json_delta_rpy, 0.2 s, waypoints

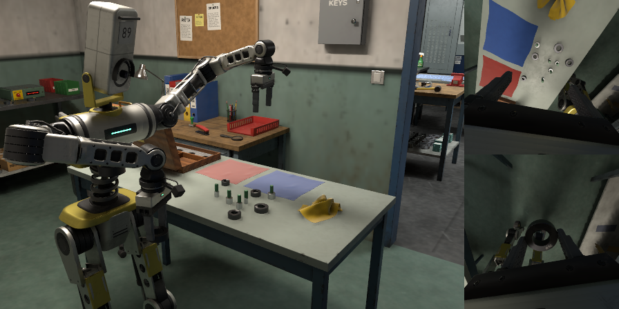R 380 -102 151, 0 0 -100, 37 -93 0, 59. L 297 501 390, -4 1 -100, 21 -98 -2, 110. Base. Camera 1176 -730 680, -61 73 -30, 77 64 -1

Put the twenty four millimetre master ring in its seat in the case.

{"right": {"position": {"x": -0.1, "y": 0.0, "z": 1.1}, "rotation": {"roll": 0.0, "pitch": -0.1, "yaw": 0.0}, "grip": 0.45}, "left": {"position": {"x": -7.7, "y": 3.2, "z": -49.4}, "rotation": {"roll": -0.2, "pitch": 1.6, "yaw": 3.5}}, "base": {"forward": -0.1, "left": 0.0, "turn_left": 0.0}}
